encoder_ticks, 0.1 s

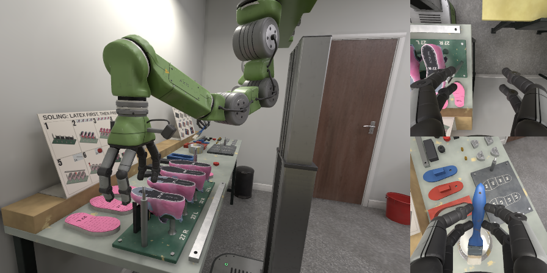R joints 39 26 38 32 5 -107 -167, 458 -658 1007, -21 -46 -86, -94 33 5, 17, tips 19 -16 146, 18 17 146, -18 12 146, -18 -18 146. L joints 58 -18 77 54 61 -149 -87, 298 538 1035, 0 0 -100, 0 100 0, 84, tips 18 50 146, 18 -50 146, -18 -51 146, -18 50 146. Torso joints 831. Base. Camera 64 866 1219, 24 -95 -18, -97 -25 5
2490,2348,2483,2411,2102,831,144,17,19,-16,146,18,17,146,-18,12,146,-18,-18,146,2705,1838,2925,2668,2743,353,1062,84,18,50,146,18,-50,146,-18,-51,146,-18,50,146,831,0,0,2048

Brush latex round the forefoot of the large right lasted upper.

2489,2363,2434,2395,2073,889,141,2,18,13,130,18,-22,122,-18,-25,123,-18,17,127,2705,1838,2925,2668,2743,353,1062,84,18,50,146,18,-51,146,-18,-50,146,-18,51,146,831,0,0,2048
